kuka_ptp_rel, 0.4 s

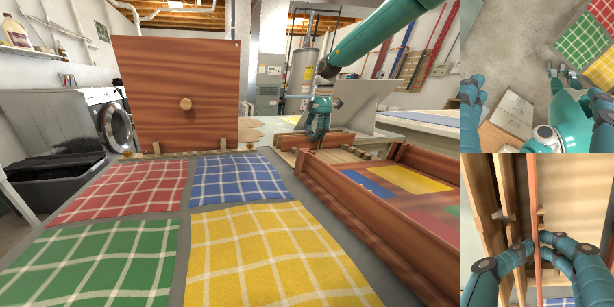R joints 91 101 -122 70 -55 57 9, 335 -685 65, 0 0 -100, -80 59 0, 2, tips 0 -11 145, 12 9 146, -12 9 146. L joints 2 147 40 82 -34 109 -61, 333 286 526, 0 0 -100, 0 -100 0, 126, tips 0 75 145, 12 -74 147, -12 -74 147. Torso joints 471. Base. Head -46 25. Camera 172 -66 254, 63 -65 -42, -72 -70 0

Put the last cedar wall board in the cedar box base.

R: PTP_REL {A1 3.38, A2 2.74, A3 1.76, A4 1.47, A5 -3.78, A6 4.28, A7 1.87}
R: GRIP(0.0)
L: PTP_REL {A1 0.03, A2 -0.06, A3 -0.02, A4 0.05, A5 -0.02, A6 0.00, A7 0.00}
